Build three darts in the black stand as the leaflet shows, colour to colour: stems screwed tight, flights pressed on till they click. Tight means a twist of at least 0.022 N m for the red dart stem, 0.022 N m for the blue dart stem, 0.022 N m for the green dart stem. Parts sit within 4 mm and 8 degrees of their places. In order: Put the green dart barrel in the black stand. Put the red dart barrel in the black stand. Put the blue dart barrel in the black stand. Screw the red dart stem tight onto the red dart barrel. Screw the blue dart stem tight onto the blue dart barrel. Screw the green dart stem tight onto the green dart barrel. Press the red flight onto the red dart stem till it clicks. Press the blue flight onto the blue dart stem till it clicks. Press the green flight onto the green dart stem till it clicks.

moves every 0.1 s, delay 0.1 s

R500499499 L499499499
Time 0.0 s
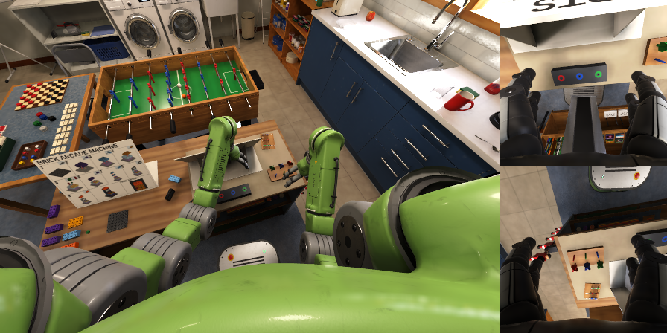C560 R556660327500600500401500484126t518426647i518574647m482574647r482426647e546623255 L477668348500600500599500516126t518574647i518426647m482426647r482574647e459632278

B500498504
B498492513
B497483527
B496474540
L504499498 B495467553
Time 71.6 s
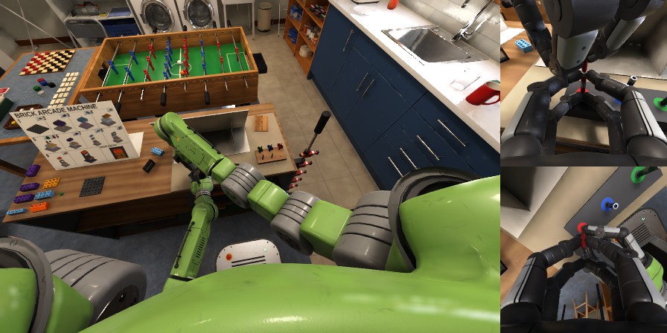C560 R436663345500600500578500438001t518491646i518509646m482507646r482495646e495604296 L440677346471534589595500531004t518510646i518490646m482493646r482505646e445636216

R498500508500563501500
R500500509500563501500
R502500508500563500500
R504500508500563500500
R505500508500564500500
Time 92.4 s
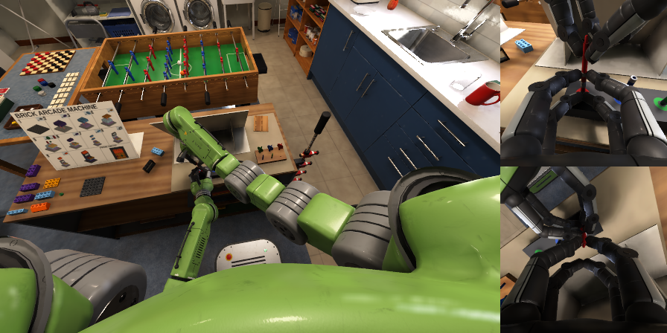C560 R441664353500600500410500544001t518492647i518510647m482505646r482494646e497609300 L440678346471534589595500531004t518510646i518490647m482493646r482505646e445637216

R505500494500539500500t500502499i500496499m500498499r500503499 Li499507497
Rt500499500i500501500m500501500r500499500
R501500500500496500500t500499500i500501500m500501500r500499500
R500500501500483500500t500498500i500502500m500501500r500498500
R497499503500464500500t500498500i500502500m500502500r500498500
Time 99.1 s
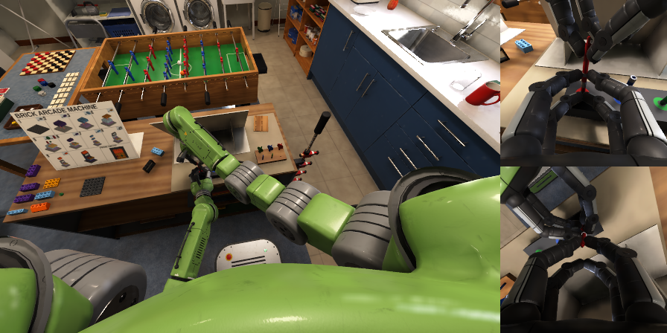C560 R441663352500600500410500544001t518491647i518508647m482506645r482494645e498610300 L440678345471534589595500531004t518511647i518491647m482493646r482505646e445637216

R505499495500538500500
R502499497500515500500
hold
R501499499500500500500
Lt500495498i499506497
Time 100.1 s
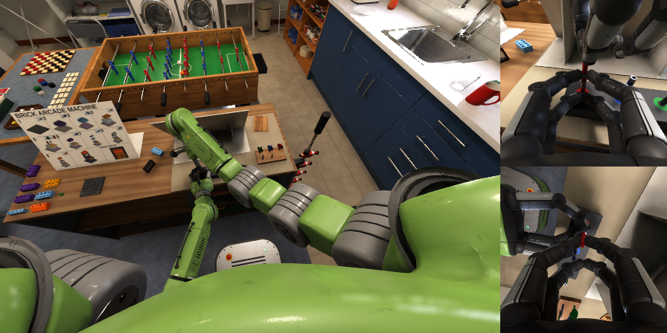C560 R443663351500600500448500585002t518490647i518509647m482506646r482494646e499612299 L440678346471534589595500531003t518510646i518491646m482493646r482504646e445637216

R500500501500484500500t500498500i500502500m500502500r500498500 Li499527485
R497500503500466500500t500497500i500502500m500502500r500498500 Li499527485
R495500504500450500500t500495500i500505499m500505500r500495500 Li499527485
R493499503500442500500t500497500i500506499m500506501r500495501 Li499527484
R493499502500441500500i500504500r500495501
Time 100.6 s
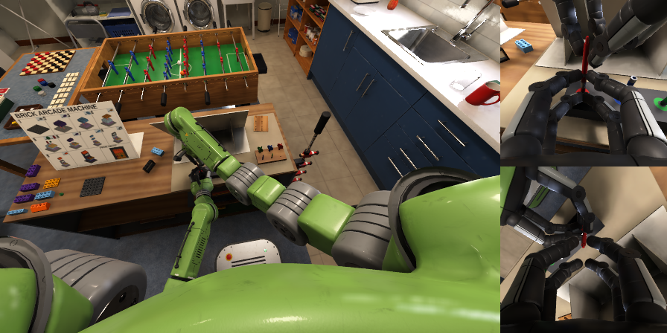C560 R441664352500600500411500546011t518486647i518513647m482510646r482490646e498610300 L440678346471534589595500531002t518509646i518491646m482494645r482504645e445637216

R492499500500441501500i500501500
R493499499501445501500m500502500r500498500
R496500498501464500500
R499500499500485500500m500501500r500499500
hold
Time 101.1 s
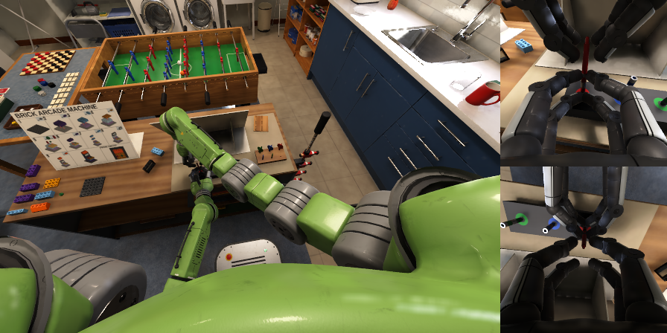C560 R438664352500600500407500464014t518485647i518515647m482514646r482486646e495606301 L440678346471534589595500531002t518509646i518491646m482494645r482504645e445637216

hold
hold
R501499499501500500500
R500500499t500504500i500497500m500498500r500502500
Rt500506500i500495500m500496500r500505500
Rt500506500i500495500m500496500
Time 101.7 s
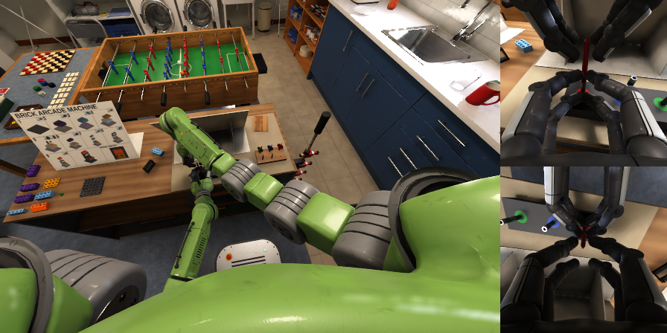C560 R437664353500600501407500463011t518487647i518514647m482514646r482486647e495606301 L440678346471534589595500531002t518509646i518491646m482494645r482504645e445637216

Rt500506500i500495500m500495500r500505500
Rt500501499i500495500m500495500r500505500
Ri500499500m500495500r500505500 Li499527484
Rm500495500r500505500 Li499527484
Rt500506498i500493497m500496498r500504498 Li499527484
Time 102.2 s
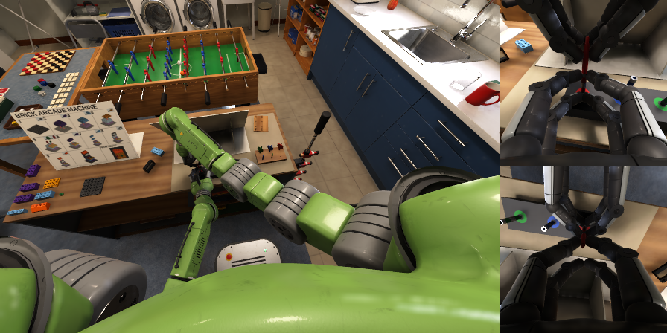C560 R437664353500600501407500463004t518490647i518510647m482508647r482493647e495606301 L440678346471534589595500531002t518509646i518491646m482494645r482504645e445637216

R502500499500502500500t500512495i500484493m500488493r500513493 Li499527484
R504500500500515500500t500518492i500476488m500480488r500520488 Li499527484
R506500500500530500500i500475487m500479488r500521488 Li499527484
R507500500500538501500t501517492 Li499527484
R507500499500539501500 Li499527484
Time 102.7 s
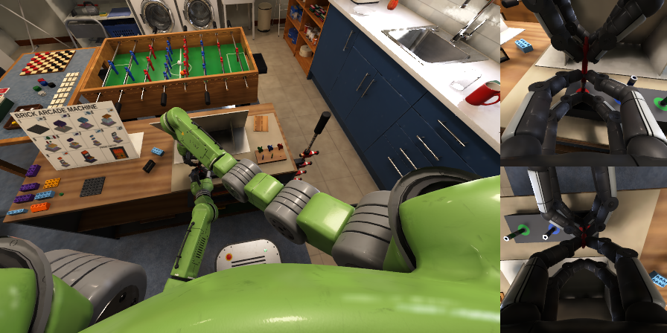C560 R439664353500600501400500490000t518492646i518509647m482506645r482495645e495607301 L440678346471534589595500531002t518509646i518491646m482494645r482504645e445637216

R507500498500539500500 Li499527484
R507500498500539500500 Li499527484
R507500497500539500500 Li499527484
R506500496500537500500 Lt501482490i499527484
R504500497500524500500 Li499527484
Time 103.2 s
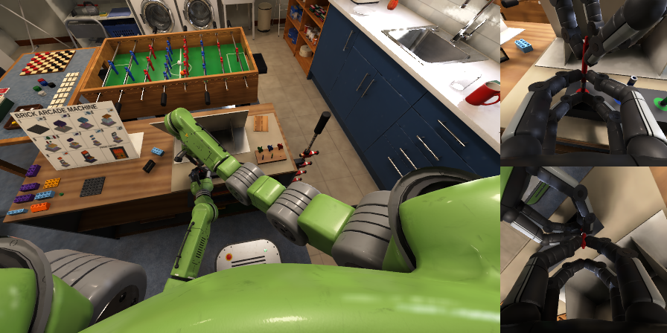C560 R442664352500600501417500556000t518492646i518509647m482506645r482495645e498610300 L440678346471534589595500531002t518509646i518491646m482494645r482504645e445637216

Li499528484
Lt500482491i499528484
R501500499500500500500 Li499528484
Rt500512494i500481491m500485492r500516492 Li499528483
Rt500504499i500493498m500495498r500505498 Li499528483
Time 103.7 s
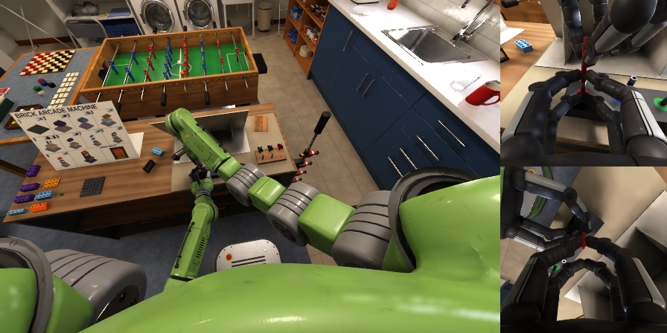C560 R442664352500600500426500568000t518492646i518509647m482506645r482495645e498611299 L440678346471534589595500531002t519508645i518491646m482494645r482504645e445637216

Rt500499500i500501500m500501500r500499500 Li499528483
R500500500500494500500t500499500i500501500m500501500r500499500 Li499528483
R499500501500484500500t500498500i500502500m500502500r500498500 Li499528483
R497499502500471500500t500498500i500502500m500502500r500498500 Li499528483
R496499502500460500500t500495500i500505500m500505500r500494500 Lt500483491i499529483
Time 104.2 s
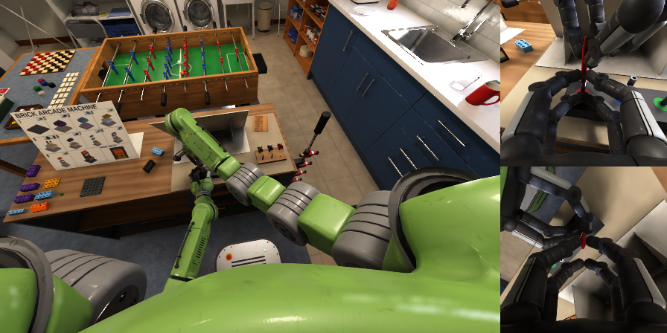C560 R441664352500600500417500556005t518490647i518511647m482508646r482493646e498610300 L440678346471534589595500531002t519508646i518491646m482494645r482504645e445637216

R494498501501455500500m500505500r500494500 Li499529483
R494497500501454500500m500505501r500494501
R494497499500454500500t501499500i500501500
R495498499500457500500
R497499498500472500500m500501500r500499500
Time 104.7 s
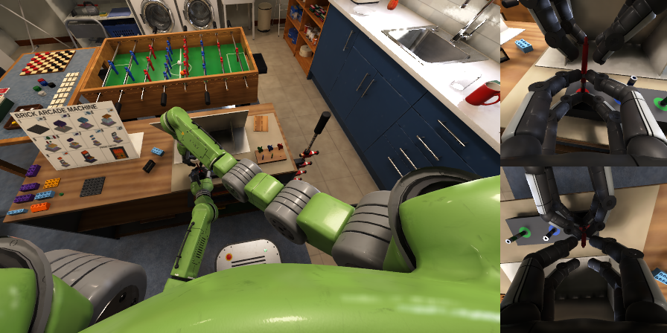C560 R438664353500600500402500480014t518485647i518515647m482514646r482486647e496607301 L440678346471534589595500531002t519509646i518491646m482494645r482504645e445637216

R499499499500488500500
hold
hold
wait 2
R501499498500500501500t500504499i500496499m500498500r500503500
Rt500506499i500494499m500496500r500505500
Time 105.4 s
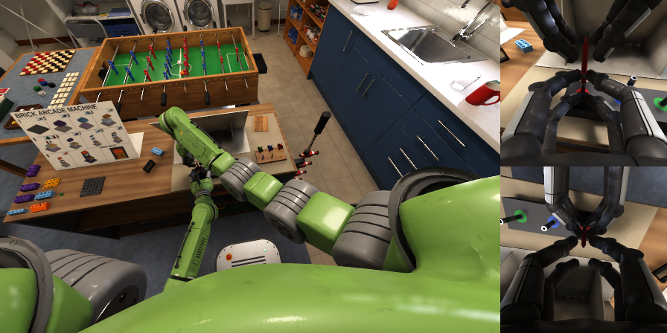C560 R437664353500600500407500463014t519485647i518515647m482515646r482485647e495605301 L440678346471534589595500531002t519509646i518491646m482494645r482504645e445637216

Rt500506500i500494500m500496500r500505500
Rt500504500i500495500m500495500r500505500
Rt500499500i500495500m500495500r500505500
Ri500500499m500495500r500505500
Rm500495500r500504500
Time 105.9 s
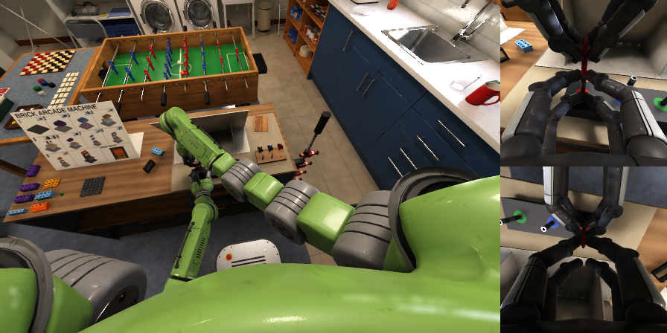C560 R437664352500600500407500463004t519490647i518510647m482509647r482492647e495606301 L440678346471534589595500531002t519509646i518491646m482494645r482504645e445637216

R501500499t500506498i500493497m500495497r500505497
R501501500500503500500t500512495i500483493m500487493r500514492
R503500500500514500500t500517492i500476488m500480488r500521487
R505500500500527500500i500476487m500479488r500522487
R507500500500534500500t500516492r500521488
